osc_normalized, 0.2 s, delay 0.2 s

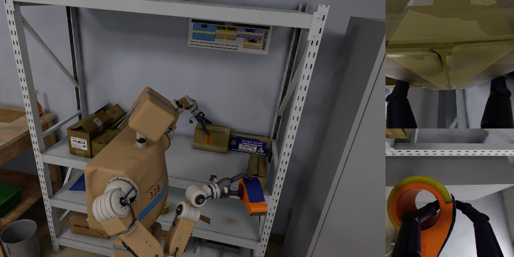R 466 46 307, 81 58 5, -1 -7 100, 20, tips 0 -22 145, 0 14 146. L 203 836 139, 71 0 -71, -1 100 0, 126, tips 0 84 141, 0 -84 141. Base. Camera 386 -922 976, -16 89 -43, 98 21 7

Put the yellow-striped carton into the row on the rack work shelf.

[0.000, 0.000, 0.000, 0.000, 0.000, 0.000, 0.92, 0.000, 0.000, 0.000, 0.000, 0.000, 0.000, 0.000, -0.015, 0.075, 0.256, -0.002, 0.000, -1.00, 0.000, 0.000, 0.000, 0.000, 0.000, 0.000, 0.000, 0.000, 0.000]
